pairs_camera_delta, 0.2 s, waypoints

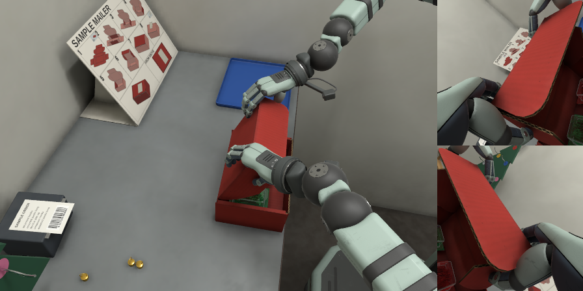R 93 -76 843, -42 74 53, -82 -5 -57, 41, tips 12 12 105, 17 66 106, 4 65 105, -10 59 102. L 58 50 720, -33 39 86, 63 77 -11, 48, tips 13 -9 104, 18 -69 106, 4 -69 105, -11 -70 103. Base. Camera 1504, 2 -68 -73

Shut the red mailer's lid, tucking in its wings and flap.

R: position x=+7 y=+6 z=+4 rotation rx=+0.5 ry=-2.9 rz=+2.7 grip=-2 thumb thumb_x=+1 thumb_y=+1 thumb_z=+0 index index_x=+0 index_y=-1 index_z=+0 middle middle_x=+0 middle_y=+0 middle_z=+0 ring ring_x=+0 ring_y=+0 ring_z=+0 | L: position x=+7 y=+4 z=+4 rotation rx=+0.5 ry=-2.9 rz=+2.7 grip=-2 thumb thumb_x=+1 thumb_y=-2 thumb_z=+0 index index_x=+0 index_y=+0 index_z=+0 middle middle_x=+0 middle_y=+0 middle_z=+0 ring ring_x=+0 ring_y=+1 ring_z=+0 | base forward=+0 left=+0 turn_left=+0.0
